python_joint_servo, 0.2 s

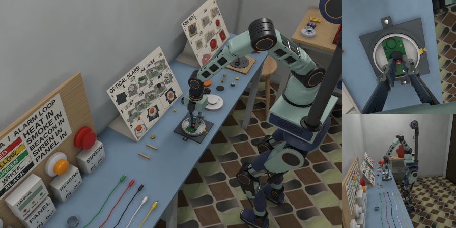R joints -59 44 -24 106 29 36 99, 400 306 846, 0 0 -100, -99 -12 0, 19. Torso joints 380. Base. Camera -194 1249 2046, 43 -55 -71, -79 -61 -1
arm.servo_j([-1.026, 0.768, -0.427, 1.857, 0.514, 0.623, 1.733])
arm.gripper.move(0.019)
torso.move(0.380)
base.move(0.000, 0.000, 0.000)

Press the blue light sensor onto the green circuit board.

arm.servo_j([-1.025, 0.769, -0.427, 1.856, 0.513, 0.626, 1.733])
arm.gripper.move(0.026)
